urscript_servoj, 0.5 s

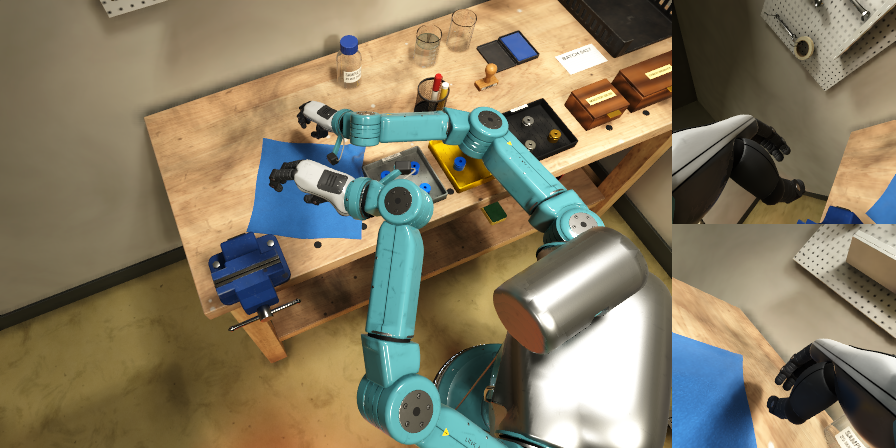R joints 108 43 -77 77 36 -69 61, 781 -354 945, 37 -16 -91, 84 -35 40, 19, tips 16 30 123, 21 62 124, 4 65 124. L joints 145 2 -80 70 -125 85 -110, 649 -38 1209, 56 -4 -83, -83 -4 -56, 40, tips 15 -19 124, 21 -75 125, 5 -75 126. Torso joints 121. Camera 406 324 1919, 19 -41 -89, -93 -37 -3
servoj([1.8909, 0.7573, -1.3398, 1.3502, 0.6203, -1.1959, 1.0573]) # right
rq_move(205) # right
set_thumb([0.016, 0.030, 0.123]) # right
set_index([0.021, 0.062, 0.124]) # right
set_middle([0.004, 0.065, 0.124]) # right
servoj([2.5289, 0.0408, -1.3953, 1.2300, -2.1827, 1.4863, -1.9248]) # left
rq_move(148) # left
set_thumb([0.015, -0.019, 0.124]) # left
set_index([0.021, -0.075, 0.125]) # left
set_middle([0.005, -0.075, 0.126]) # left
set_torso([0.121])

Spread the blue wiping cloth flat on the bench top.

servoj([1.8401, 0.7163, -1.3848, 1.3085, 0.5631, -1.1369, 1.1325]) # right
rq_move(189) # right
set_thumb([0.015, 0.027, 0.124]) # right
set_index([0.021, 0.067, 0.125]) # right
set_middle([0.004, 0.067, 0.125]) # right
servoj([2.5270, 0.0418, -1.3959, 1.2325, -2.1833, 1.4857, -1.9230]) # left
rq_move(146) # left
set_thumb([0.016, -0.019, 0.124]) # left
